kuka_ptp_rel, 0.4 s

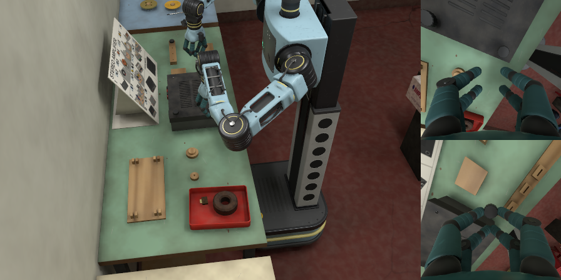R joints 77 79 -82 130 84 -88 -161, 364 -284 958, 1 -1 -100, -85 -53 0, 19, tips 18 -17 131, 19 17 131, -19 5 131, -19 -6 131. L joints 67 37 -75 127 76 -102 108, 339 82 958, 0 0 -100, -93 -37 0, 31, tips 19 23 131, 19 -23 131, -19 -24 131, -19 23 131. Torso joints 720. Base. Camera 428 1248 2030, -5 -68 -73, -99 11 -4

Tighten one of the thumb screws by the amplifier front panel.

R: PTP_REL {A1 -0.70, A2 -8.15, A3 -1.36, A4 6.02, A5 -2.79, A6 -1.20, A7 -2.15}
R: GRIP(4.0)
L: PTP_REL {A1 -0.89, A2 -6.96, A3 -2.00, A4 -1.55, A5 -2.20, A6 -1.09, A7 35.41}
L: GRIP(30.8)
SET_torso({t1 0.8})
